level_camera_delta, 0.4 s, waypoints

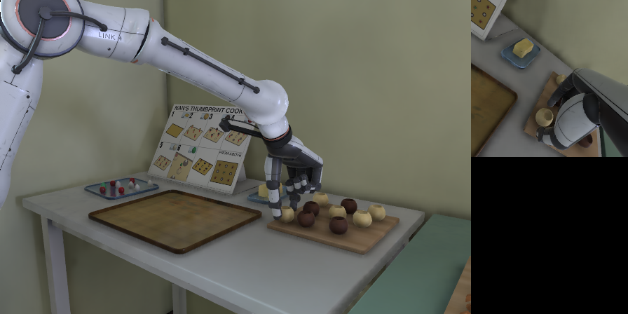R 120 295 876, -1 100 0, 62 0 79, 32, tips 21 29 177, 21 104 178, 9 62 105, -14 57 94, -30 56 85. Base. Camera 343, 0 19 98, 100 1 0

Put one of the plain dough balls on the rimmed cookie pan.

R500512500500500500488t500508500i500489500m500500500r500500500l500500500 B500500500
